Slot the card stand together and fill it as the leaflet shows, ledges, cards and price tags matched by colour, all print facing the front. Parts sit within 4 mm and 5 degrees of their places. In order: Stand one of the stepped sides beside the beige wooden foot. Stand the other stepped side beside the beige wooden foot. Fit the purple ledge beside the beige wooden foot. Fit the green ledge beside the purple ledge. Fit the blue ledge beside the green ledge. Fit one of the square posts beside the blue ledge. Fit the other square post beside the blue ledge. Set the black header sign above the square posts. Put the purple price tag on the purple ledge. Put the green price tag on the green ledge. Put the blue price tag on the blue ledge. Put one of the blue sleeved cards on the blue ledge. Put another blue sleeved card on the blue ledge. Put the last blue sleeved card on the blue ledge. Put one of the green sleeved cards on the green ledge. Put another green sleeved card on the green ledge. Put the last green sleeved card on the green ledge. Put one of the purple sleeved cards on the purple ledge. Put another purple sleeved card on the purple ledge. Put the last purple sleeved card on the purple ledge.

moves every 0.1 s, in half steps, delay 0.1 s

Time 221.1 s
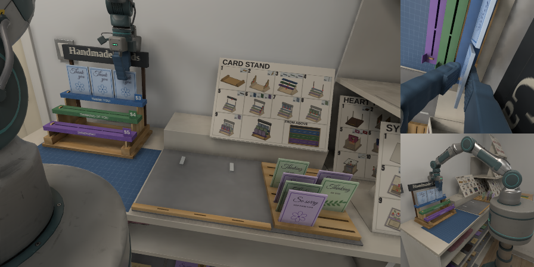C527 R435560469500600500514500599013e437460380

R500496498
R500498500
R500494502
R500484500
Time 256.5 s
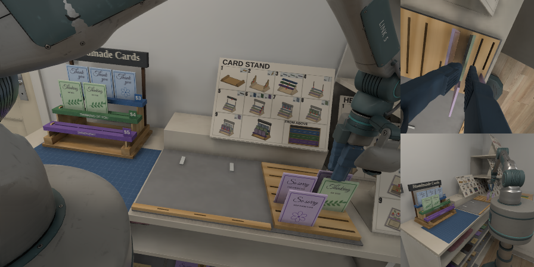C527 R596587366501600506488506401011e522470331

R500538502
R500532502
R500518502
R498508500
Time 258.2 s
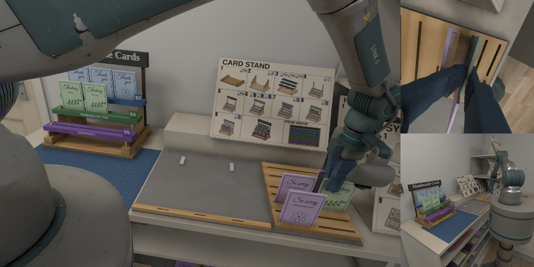C527 R597596368501600507487507401004e524476333

R499474496
R499458494
R497444494
R498424496
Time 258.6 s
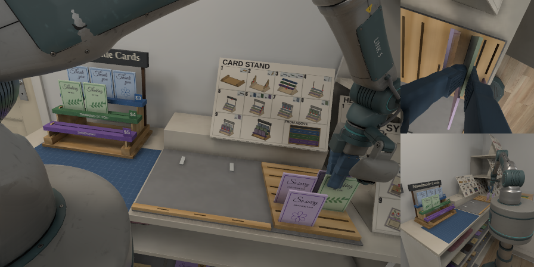C527 R597591367501600507487507401003e523473332

R498410496
R498398498
R496392499
R480394503
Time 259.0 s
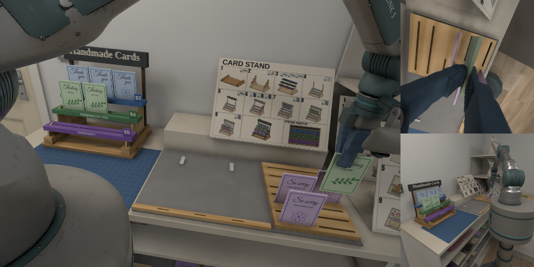C527 R597573367501600507488507401003e518463330

R461402509498500502500
R437418524
R420438536
R409458542498500500500
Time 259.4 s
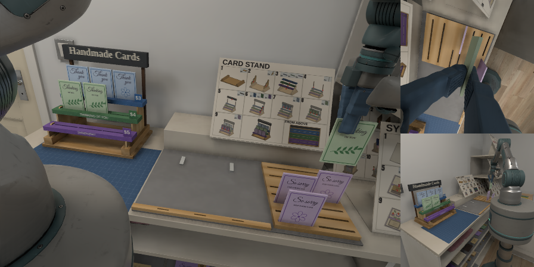C527 R589552370501600506487506401003e508451329

R407474544
R405486546
R403494549
R401498549500500502500
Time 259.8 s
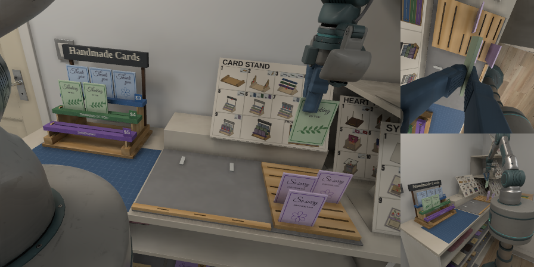C527 R569546380502600505487505401003e495441331

R403498549498500502500
R405498547
R405498545
R403500543
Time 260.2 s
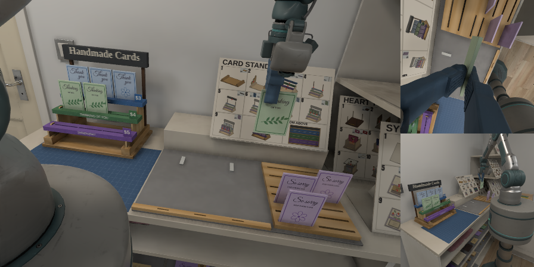C527 R548546391501600504487504401003e484436335

R405500545500500502500
R403498545
R401496547498500500500
R399496546
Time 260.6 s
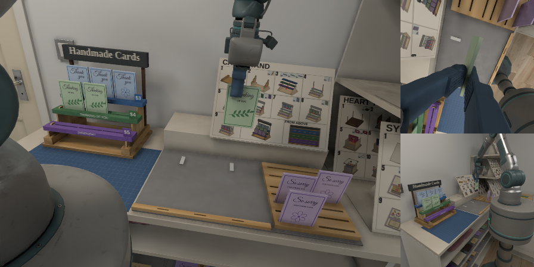C527 R528547402501600503487503401003e474433338

R401498547500500502500
R403500547
R406500549500500502500
R404500549
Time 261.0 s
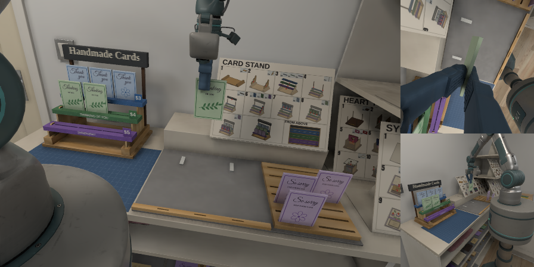C527 R506547413501600502487502401003e465431341

R400500550500500502500
R399500548500500502500
R401502546
R405502545500500502500
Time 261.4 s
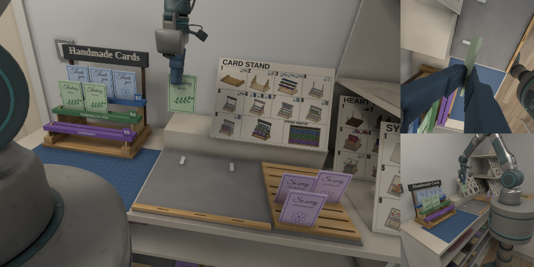C527 R485548424501600501487501401003e457432347

R405500545
R401500546
R400500548500500500500
R402502548
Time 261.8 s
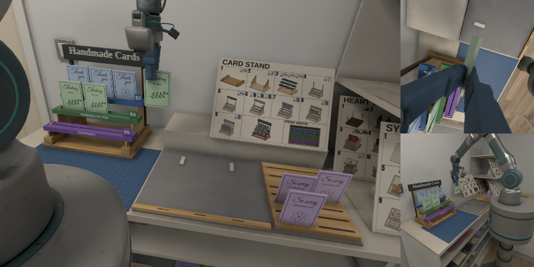C527 R464548435501600501487501401003e449435353

R406506547500500502500
R408514547500500502500
R409522543
R420536535500500502500
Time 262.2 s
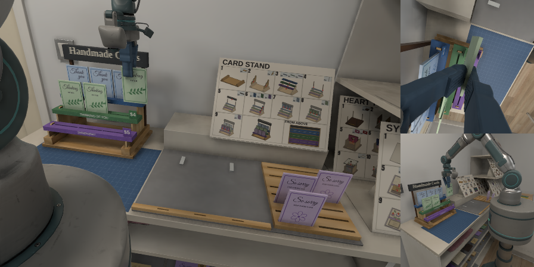C527 R443550446501600500486500401003e441441362

R437546527
R462548517
R483544508
R494532501
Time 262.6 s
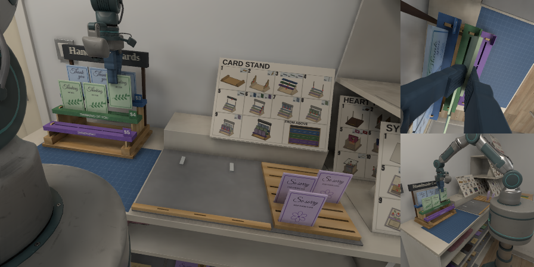C527 R429560453501600499486499401003e434449370

R498518498
R500504498
hold
R500498498
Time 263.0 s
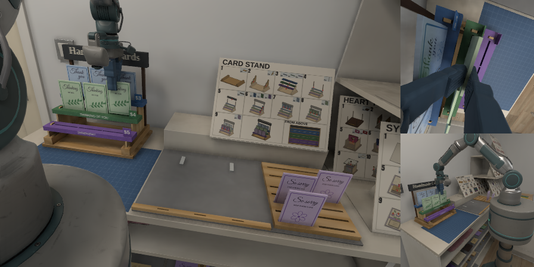C527 R428565453500600499486500401003e434451372

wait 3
R501498496
R502502498
R502504498
R500504498
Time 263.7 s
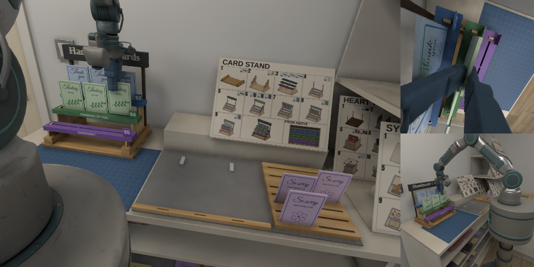C527 R428566453500600500486500401003e434451372

R499504496
R499504496
R500504498
R500504498
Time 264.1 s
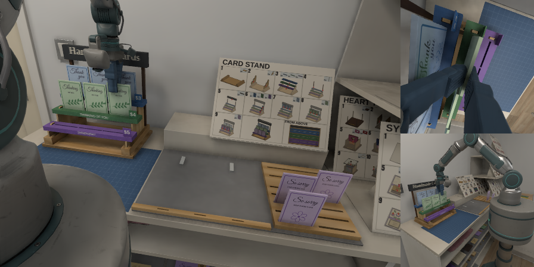C527 R428567453500600500486500401003e434452373

R500506498
R499506496
R499504496
R500502498
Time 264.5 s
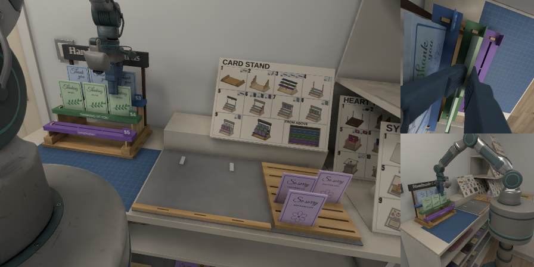C527 R428569453500600499486499401003e434452373

R500502498
hold
hold
R500498498
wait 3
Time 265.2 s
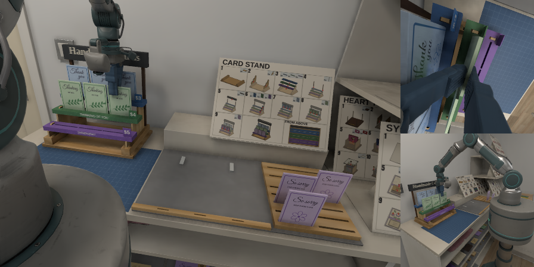C527 R429570453500600499486499401003e434453374

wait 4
R500498498500500500507
hold
R499500496500500500514
R499500496500500500507
R499500496
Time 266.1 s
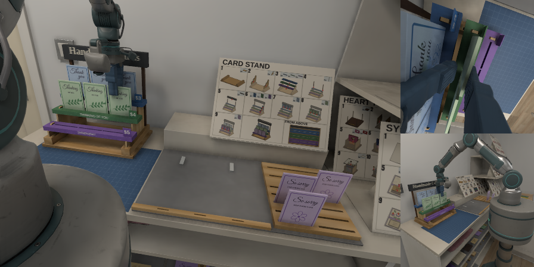C527 R429570453500600499486499401020e434453374

R499498494
R499494492
R499480492
R499464494
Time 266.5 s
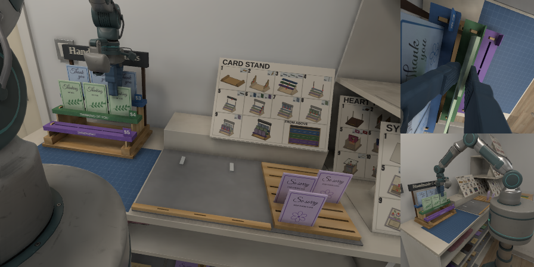C527 R429570453500600499486499401013e434452374

R497446494
R501438494
R516448486502500500503
R537466475502500500503
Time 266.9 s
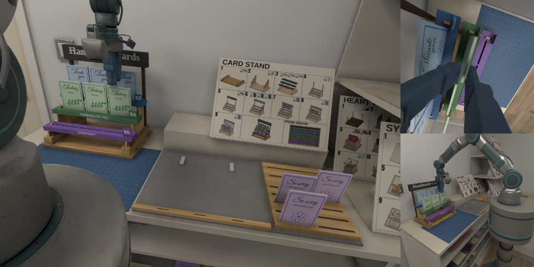C527 R429559452500600500486500401013e435448369

R565484461500500500496
R584496452
R594508447
R594514447
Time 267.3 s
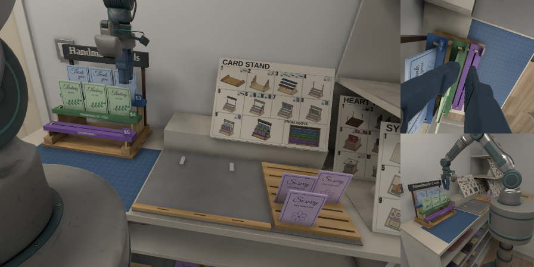C527 R441556444500600500486500401014e441442363

R592516447502500498500
R589516445
R587514444
R587514444
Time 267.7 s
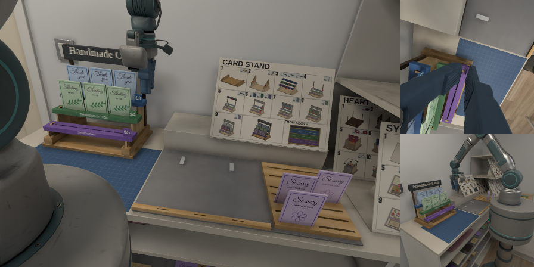C527 R464560432500600501487501401011e450438357

R587512446502500498500
R587514446
R589514445
R592516447502500498500
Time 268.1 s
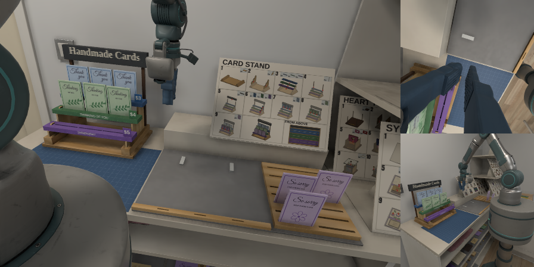C527 R484564420500600502487502401011e458436352

R593516445
R591514443
R590512446502500498500
R588512446
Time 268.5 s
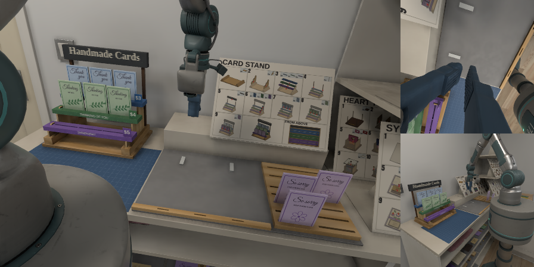C527 R505568409500600504487504401011e468436348

R587512444
R589512444502500498500
R590512446
R590512446
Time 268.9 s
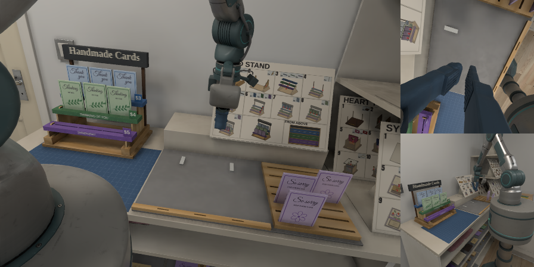C527 R522571399500600505487505401011e479438344

R590514446
R590514448502500498500
R590516448
R590514446
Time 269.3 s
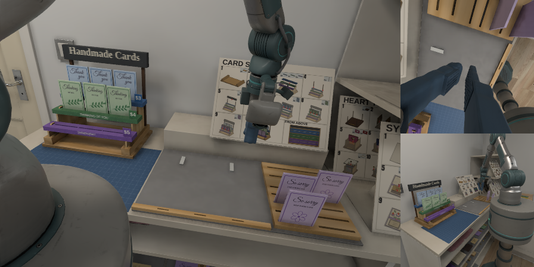C527 R545575386501600506487506401011e490442340

R591514444
R589514444502500498500
R580514451
R567518459
